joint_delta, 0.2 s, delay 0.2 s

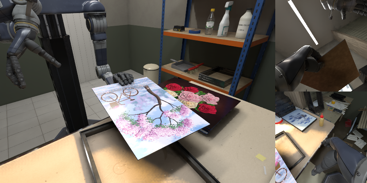R joints 41 98 -70 112 -110 112 -31, 480 -172 220, 39 33 -86, 26 -94 -24, 96, tips 15 -12 123, 21 106 124, 4 106 125, -13 107 122, -28 104 102. L joints -1 3 -9 75 -8 62 1, 538 89 118, 95 -24 21, 24 8 -97, 0, tips 17 -42 124, 21 -54 126, 5 -52 124, -13 -50 121, -27 -51 109. Torso joints 484. Camera 1017 -205 396, -70 53 -48, 61 79 -2

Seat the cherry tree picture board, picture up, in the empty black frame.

R500500500501500500501500 L424580462381578524413500t503459473i497530483m500509495r501504498l500501500
